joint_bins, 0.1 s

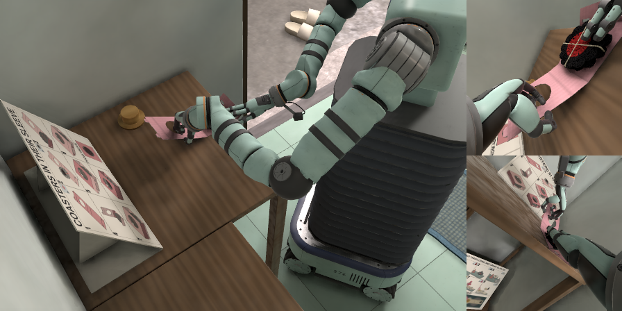R joints 43 9 -84 81 -12 -59 102, 401 139 776, 37 24 -90, 75 50 44, 26, tips 47 87 63, 23 121 80, 4 130 85. L joints 29 54 -39 95 54 -55 17, 524 298 841, 16 24 -96, -82 57 0, 7, tips 15 -24 91, 15 -51 93, 6 -37 53. Torso joints 301. Base. Camera 63 1024 1906, 23 -55 -80, -93 -37 -2

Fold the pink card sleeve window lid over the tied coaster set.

128 128 128 128 128 128 128 78 128 128 128 128 128 128 128 128 128 125 125 128 140 109 113 140 0 128 128 128 128 128 128 128 128 128 128 128 128 128
